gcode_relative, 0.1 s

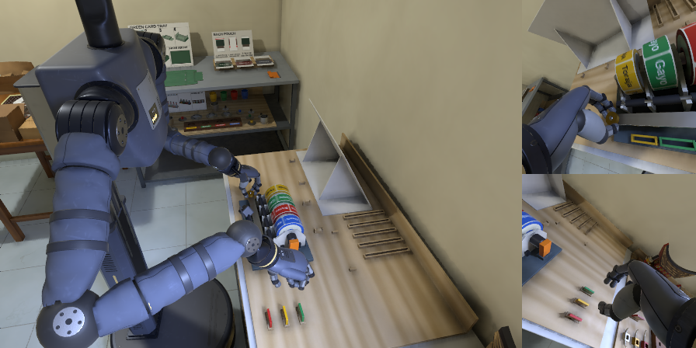R 445 -317 187, 0 0 -100, 99 13 0, 36, tips 15 21 124, 23 72 125, 6 73 125, -10 40 66, -22 39 60. L 362 137 76, 0 0 -100, -81 -59 0, 17, tips 16 -29 124, 24 -63 125, 5 -59 124, -10 -43 56, -22 -42 51. Base. Camera 358 -786 891, 4 78 -62, 100 -5 -1

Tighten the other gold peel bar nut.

T1 G91 G1 X0.0 Y0.0 Z0.0 A0.0 B0.0 C0.0 S36.2
T2 G91 G1 X0.0 Y0.0 Z0.0 A0.0 B0.0 C0.0 S2.0
T2 M100 (thumb) -1.1 0.6 -0.1
T2 M100 (middle) 1.0 -0.3 1.1
